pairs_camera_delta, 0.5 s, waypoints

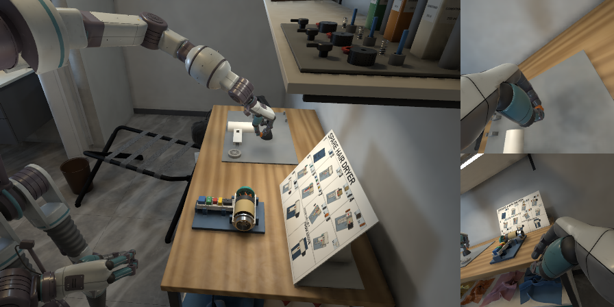R -282 279 765, 39 -1 92, 92 -2 -39, 6, tips 22 45 153, 30 71 155, 6 71 154. L 146 -100 1318, -7 70 71, -97 12 -22, 0, tips 21 -43 153, 24 -72 155, 9 -55 83. Base. Camera 728, 2 -83 -56

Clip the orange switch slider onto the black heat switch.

R: position x=+0 y=+0 z=+0 rotation rx=+0.0 ry=+0.0 rz=-0.1 grip=+1 thumb thumb_x=+0 thumb_y=+1 thumb_z=-1 index index_x=+0 index_y=+0 index_z=+0 middle middle_x=+0 middle_y=+0 middle_z=+0 | L: position x=-34 y=+65 z=-135 rotation rx=+0.1 ry=+27.7 rz=+21.6 grip=+1 thumb thumb_x=+1 thumb_y=-5 thumb_z=-1 index index_x=+1 index_y=+5 index_z=-1 middle middle_x=+0 middle_y=+1 middle_z=+1 | base forward=+0 left=+0 turn_left=+0.0
